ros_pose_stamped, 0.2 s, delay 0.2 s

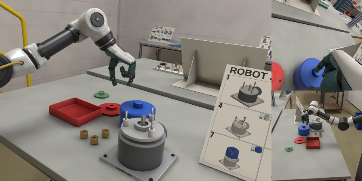R 649 -439 157, 0 0 -100, 73 -68 0, 21, tips 15 20 124, 15 70 126, 7 44 74, -10 41 66, -22 39 59. Base. Camera 79 -900 387, 77 54 -33, 60 -80 8
pose: {position: {x: 0.6486, y: -0.4393, z: 0.1570}, orientation: {x: -0.916, y: -0.401, z: 0.000, w: 0.000}}
gripper: {position: 0.0215}
thumb: {thumb_x: 0.0150, thumb_y: 0.0205, thumb_z: 0.1244}
index: {index_x: 0.0154, index_y: 0.0702, index_z: 0.1258}
middle: {middle_x: 0.0066, middle_y: 0.0437, middle_z: 0.0743}
ring: {ring_x: -0.0102, ring_y: 0.0406, ring_z: 0.0660}
little: {little_x: -0.0216, little_y: 0.0394, little_z: 0.0590}
base: {forward: 0.0000, left: 0.0000, turn_left: 0.000}

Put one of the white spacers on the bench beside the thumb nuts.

pose: {position: {x: 0.6175, y: -0.5098, z: 0.1675}, orientation: {x: -0.946, y: -0.324, z: 0.000, w: 0.001}}
gripper: {position: 0.0156}
thumb: {thumb_x: 0.0154, thumb_y: 0.0247, thumb_z: 0.1247}
index: {index_x: 0.0150, index_y: 0.0685, index_z: 0.1255}
ring: {ring_x: -0.0102, ring_y: 0.0406, ring_z: 0.0661}
little: {little_x: -0.0215, little_y: 0.0394, little_z: 0.0590}
